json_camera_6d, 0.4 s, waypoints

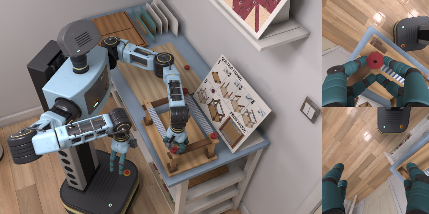R -141 188 1307, -2 64 77, 36 -71 60, 112, tips 19 -66 131, 19 66 131, -19 66 131, -19 -66 131. L 66 172 1495, -2 64 76, -87 -39 31, 24, tips 18 20 131, 19 -21 131, -19 -6 126, -19 8 127. Base. Camera 2259, 1 -65 -76
{"right": {"position": [-0.141, 0.188, 1.307], "rotation": [-0.932, -0.287, 0.223, 0.363, -0.709, 0.604], "gripper": 0.112, "thumb": [0.019, -0.066, 0.131], "index": [0.019, 0.066, 0.131], "middle": [-0.019, 0.066, 0.131], "ring": [-0.019, -0.066, 0.131]}, "left": {"position": [0.066, 0.172, 1.495], "rotation": [-0.496, 0.658, -0.567, -0.868, -0.390, 0.307], "gripper": 0.024, "thumb": [0.018, 0.020, 0.131], "index": [0.019, -0.021, 0.131], "middle": [-0.019, -0.006, 0.126], "ring": [-0.019, 0.008, 0.127]}, "base": [0.000, 0.000, 0.000]}

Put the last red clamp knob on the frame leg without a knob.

{"right": {"position": [-0.141, 0.188, 1.307], "rotation": [-0.932, -0.287, 0.223, 0.363, -0.709, 0.605], "gripper": 0.112, "thumb": [0.019, -0.066, 0.131], "index": [0.019, 0.066, 0.131], "middle": [-0.019, 0.066, 0.131], "ring": [-0.019, -0.066, 0.131]}, "left": {"position": [0.075, 0.185, 1.483], "rotation": [-0.999, -0.039, 0.015, 0.039, -0.760, 0.649], "gripper": 0.010, "thumb": [0.018, 0.016, 0.130], "index": [0.019, -0.015, 0.129], "middle": [-0.019, -0.014, 0.130], "ring": [-0.019, 0.016, 0.129]}, "base": [0.000, 0.000, 0.000]}
